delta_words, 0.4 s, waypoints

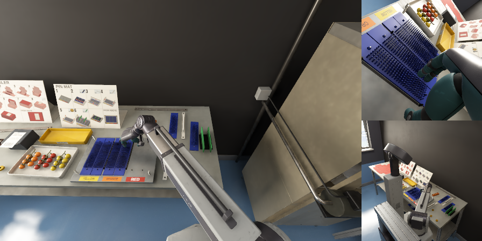R -276 720 510, -2 99 14, -100 -2 3, 59, tips 15 11 122, 23 84 123, 6 85 123, -8 31 75, -18 32 67. Base. Head 1 46. Camera 832, 0 72 70, 100 0 0

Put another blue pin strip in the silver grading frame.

R right 107 down 1 away 104 tipnear 4 tipright 1 open 1t500500500i500500500m500500500r500500503l501500504 B500500500 E500500
